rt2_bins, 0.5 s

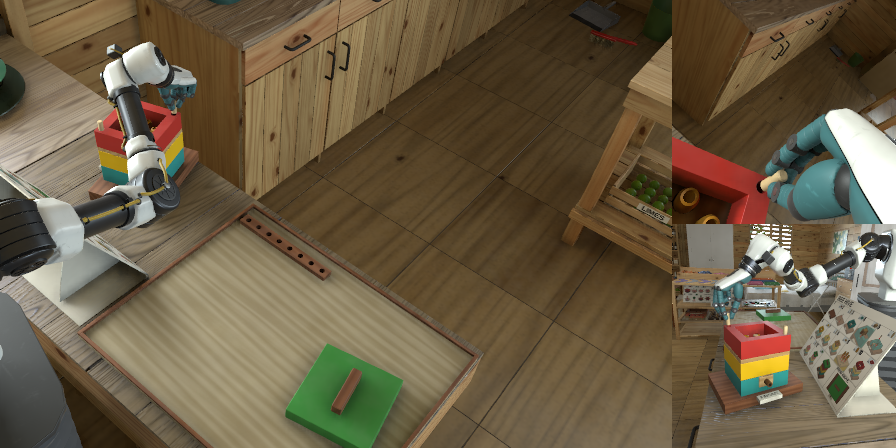R 466 -676 231, 7 -2 -100, 46 -89 5, 1, tips 15 39 125, 25 56 127, 7 55 125, -11 43 56, -22 42 51. Base. Camera -818 -94 1288, 51 -47 -72, -59 -80 10

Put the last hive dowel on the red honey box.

0 129 127 124 128 128 128 254 128 128 128 128 128 128 127 128 128 128 128 128 128 128 128 128 128 128
